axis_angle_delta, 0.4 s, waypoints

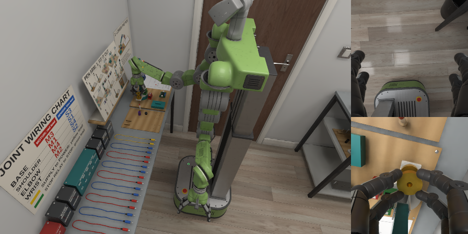R 588 -280 90, 1 -1 -100, 97 23 0, 19, tips 19 -17 146, 18 18 145, -18 17 145, -18 -17 145. L 88 490 22, 3 34 -94, 100 -9 0, 126, tips 18 74 147, 18 -74 147, -18 -74 147, -18 74 147. Base. Camera 157 902 1082, 8 -70 -71, -99 -16 4

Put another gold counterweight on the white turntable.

right position: 0.0 0.0 -0.4; rotation: 0.24 -0.37 0.89 0.3; gripper: 0.4; thumb: 0.0 0.4 -0.1; index: 0.0 -0.7 -0.3; middle: 0.0 -0.6 -0.2; ring: 0.0 0.7 -0.3
left position: 0.0 0.0 0.0
base: 0.0 0.0 0.0
